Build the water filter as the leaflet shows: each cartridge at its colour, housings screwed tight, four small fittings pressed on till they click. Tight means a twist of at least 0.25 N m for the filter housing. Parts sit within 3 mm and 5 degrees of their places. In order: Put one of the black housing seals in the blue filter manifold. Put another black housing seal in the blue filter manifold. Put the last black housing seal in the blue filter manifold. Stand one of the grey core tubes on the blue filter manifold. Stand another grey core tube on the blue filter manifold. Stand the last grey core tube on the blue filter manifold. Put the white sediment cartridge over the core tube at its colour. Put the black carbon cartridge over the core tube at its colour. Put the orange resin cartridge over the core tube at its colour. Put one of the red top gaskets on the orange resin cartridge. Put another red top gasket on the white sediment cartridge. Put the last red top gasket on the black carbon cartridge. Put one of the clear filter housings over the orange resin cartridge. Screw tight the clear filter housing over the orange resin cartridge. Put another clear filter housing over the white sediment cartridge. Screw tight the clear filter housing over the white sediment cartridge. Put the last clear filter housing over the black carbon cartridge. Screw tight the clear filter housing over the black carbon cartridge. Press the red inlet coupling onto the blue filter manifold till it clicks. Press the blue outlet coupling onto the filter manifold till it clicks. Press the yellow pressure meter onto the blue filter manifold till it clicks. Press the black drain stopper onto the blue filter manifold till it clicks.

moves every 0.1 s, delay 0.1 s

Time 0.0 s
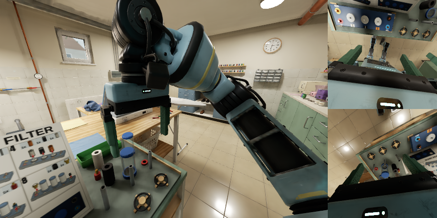C517 R490535304500600500424500435110e552516332 L444522257509600502568492573110e399509204 E460517

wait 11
R500498500 L500498500
R500492500e501493499 L500492499e501492499
R501485499e502485498 L501485499e502485498
R501479499e502479497 L501479499e503479497
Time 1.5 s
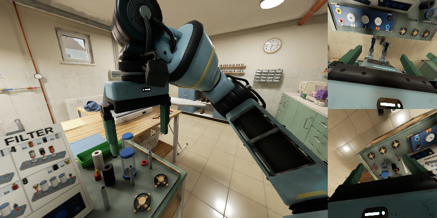C517 R490534304500600500424500435110e551517332 L444521257509600502568492573110e399510204 E460517

R500475499501500500500e501477496 L501475500501500501500e505476498
R500473500e500476495 L501473500e505475498
R500475500e502478496 L500476499e504477498
R500478500500500501500e502479497 L500478499e503479497
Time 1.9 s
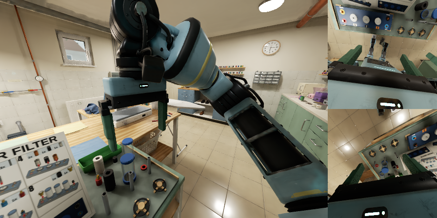C517 R488532306500600501424500435110e550516333 L442520259508600503568492573110e399509206 E460517

R500479499e502479497 L500479500e503479497
R501479499e502479497 L501478500e503478497
R501479499e502478496 L501479500e503478497
R500478500e502478496 L500478499e504478497
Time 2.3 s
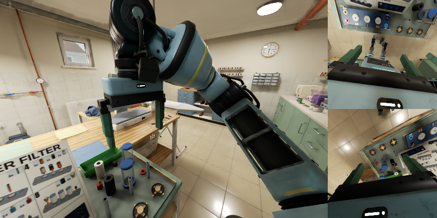C517 R486533308499600501424500435110e549517334 L440520261508600503568492573110e399509207 E460517

R500479500e502479496 L500480499e503479496
R500479500e502478495 L500479500e504478496
R500480500e502479495 L500480501e505479496
R499483501e501482495 L499483501e504482497
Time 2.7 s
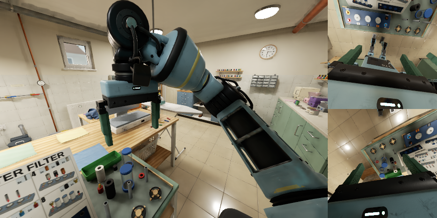C517 R483535312499600501424500435110e546517336 L436522266508600503568492573110e397509210 E460517

R499490502e503484496 L498490502e502485496
R498497502499500499500e503490497 L498497503499500499500e501491497
R498503502 L498502502
R499504501
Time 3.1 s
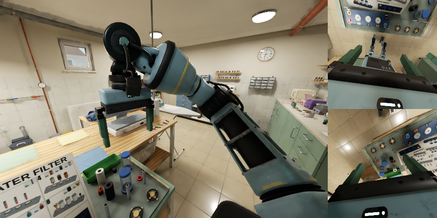C517 R478540317500600500424500435110e544520339 L432527270509600502568492573110e394513213 E460517

hold
hold
hold
E512507
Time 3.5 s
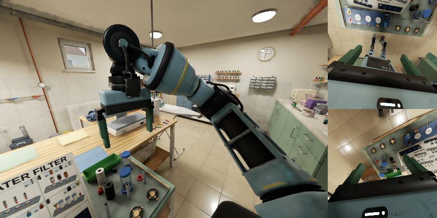C517 R479540317500600500424500435110e543520338 L432527270509600502568492573110e394513212 E460517

E538524
E572546
E602566
E619577
